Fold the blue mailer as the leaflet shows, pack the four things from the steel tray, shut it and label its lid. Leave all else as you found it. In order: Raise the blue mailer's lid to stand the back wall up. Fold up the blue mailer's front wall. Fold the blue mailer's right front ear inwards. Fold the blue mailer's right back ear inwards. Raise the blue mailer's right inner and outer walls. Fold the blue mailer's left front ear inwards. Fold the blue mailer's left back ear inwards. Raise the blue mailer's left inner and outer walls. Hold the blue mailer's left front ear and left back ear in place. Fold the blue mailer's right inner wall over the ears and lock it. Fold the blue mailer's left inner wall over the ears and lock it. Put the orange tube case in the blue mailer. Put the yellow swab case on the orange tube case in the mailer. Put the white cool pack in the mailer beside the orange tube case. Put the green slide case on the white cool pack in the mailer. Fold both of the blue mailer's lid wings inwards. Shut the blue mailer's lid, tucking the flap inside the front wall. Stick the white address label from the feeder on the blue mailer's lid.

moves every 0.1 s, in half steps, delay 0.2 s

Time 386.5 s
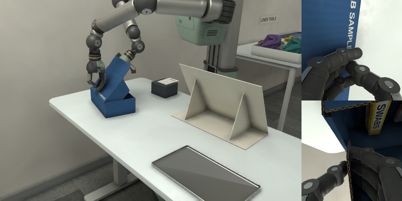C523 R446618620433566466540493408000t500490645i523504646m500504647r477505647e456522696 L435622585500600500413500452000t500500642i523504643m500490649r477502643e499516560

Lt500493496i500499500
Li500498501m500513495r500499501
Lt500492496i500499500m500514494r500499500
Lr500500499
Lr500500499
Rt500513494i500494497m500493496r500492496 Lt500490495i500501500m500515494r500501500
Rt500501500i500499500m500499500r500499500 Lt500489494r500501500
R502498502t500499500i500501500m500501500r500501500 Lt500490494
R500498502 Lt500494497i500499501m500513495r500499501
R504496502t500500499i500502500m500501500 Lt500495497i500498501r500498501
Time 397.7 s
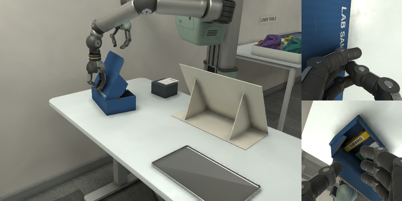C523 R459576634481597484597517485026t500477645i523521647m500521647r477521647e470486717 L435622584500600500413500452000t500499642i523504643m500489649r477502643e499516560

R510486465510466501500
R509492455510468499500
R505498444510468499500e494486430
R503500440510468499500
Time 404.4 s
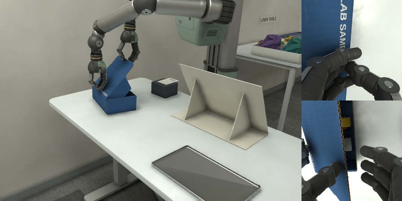C523 R473590612492600496588509546026t500477645i523521647m500521647r477521647e466486680 L436623588500600500411500454000t500499642i523504643m500489649r477502643e499516561

R516514505 L502498504
R514514505502500498500 L502498504
R514514505 L504500506
R514514505502500498500 L504500506
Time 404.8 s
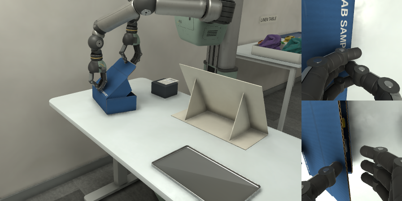C523 R476593613494600497589507546026t500477645i523521647m500521647r477521647e465488680 L436623590500600500411500454000t500499642i523504643m500489649r477502643e498517562

R510508503
hold
Rt500502500
hold
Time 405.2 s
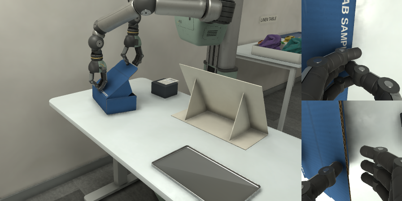C523 R478595614495600498589505546026t500477645i523521647m500521647r477521647e464490679 L436623591500600500411500454000t500499642i523504643m500489649r477502643e498517563

hold
hold
hold
Rt500501500
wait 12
Rt500501499
hold
hold
hold
Rt500501500
hold
hold
hold
hold
hold
hold
hold
hold
hold
hold
Rt500502500
hold
hold
hold
hold
hold
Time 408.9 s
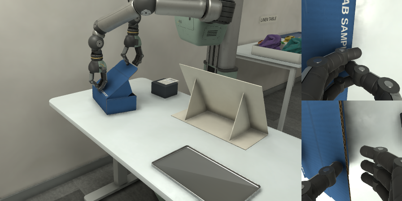C523 R478595614495600498589505546026t500478645i523521647m500521647r477521647e464490679 L436623591500600500411500454000t500499642i523504643m500489649r477502643e498517563

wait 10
R506496502500500496500 L504500502
R508494504502502492500 L504500504500502500500
R508492504504502492500t500501499
R510492503506500492500 L504498502
R512494503504500492500
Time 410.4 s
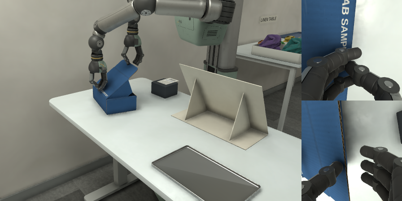C523 R479595614499600499589502545026t500477645i523521647m500521647r477521647e464490680 L436624591500600500411500454000t500499642i523504643m500489649r477502643e498517563

R512496503504500492500e500498498 L504500500
R510498505506500492500 L504500502
R510500503504500492500 L506498504
R510504503504500492500t500501500 L506498504500502498500
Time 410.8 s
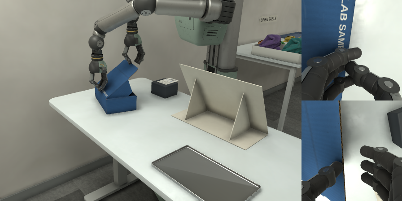C523 R481594615505600502589494545026t500477644i523521647m500521647r477521647e464490680 L436624591500600500411500454000t500499642i523504643m500489649r477502643e498517563

R508504504504500494500 L504498504
R506506504504500494500
R506510502504500494500 L504498502
R506510502 L504498502
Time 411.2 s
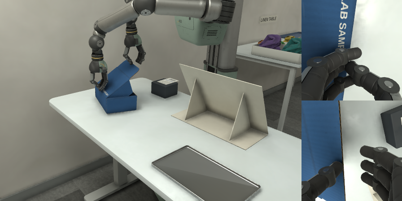C523 R482594616511599505588488545026t500477644i523521647m500521647r477521647e464490679 L437624592501600500411501455000t500499642i523504643m500489649r477502643e498517564

R504506500t500501501 L504500502
R504502500
L504498500
Rt500501500
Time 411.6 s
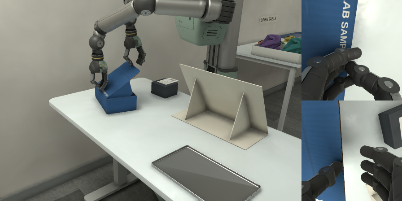C523 R483596616513599506588486545026t500477645i523521647m500521647r477521647e463492678 L437624593501600500411501455000t500499642i523504643m500489649r477502643e498517564

hold
R502500500
Rt500501499
hold
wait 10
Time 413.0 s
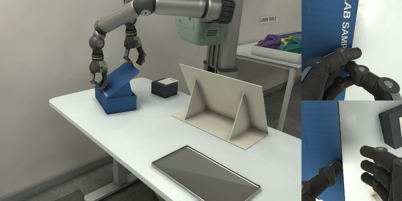C523 R483596616513599506588486545026t500478644i523521647m500521647r477521647e463492678 L437624593501600500411501455000t500499642i523504643m500489649r477502643e498517564

hold
hold
Rt500502499
hold
hold
Rt500501500
hold
hold
hold
hold
hold
hold
hold
hold
hold
hold
hold
hold
Rt500500501
hold
hold
hold
hold
hold
hold
Rt500500499
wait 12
Rt500500501 L500498502498502500500
L496498504498504502500
L492498506500506502500
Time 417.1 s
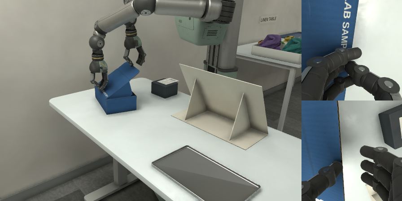C523 R483596616513599506588486545026t500477645i523521647m500521647r477521647e463492678 L437624593501600500411501455000t500499642i523504643m500489649r477502643e498517564

L492498506500506500500e495516514
L494498506500506500500
L496502506
L500504502
